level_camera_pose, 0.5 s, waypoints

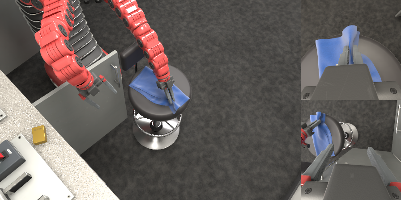R -162 837 466, 36 93 4, -73 31 -60, 80. L 131 1093 602, 33 85 -42, -78 0 -62, 9. Camera 1716, 2 88 48, 100 -2 0
R459709367536593504427531440080 L533773400533585458422500438009

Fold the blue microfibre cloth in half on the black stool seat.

L533773400534584458422500438014
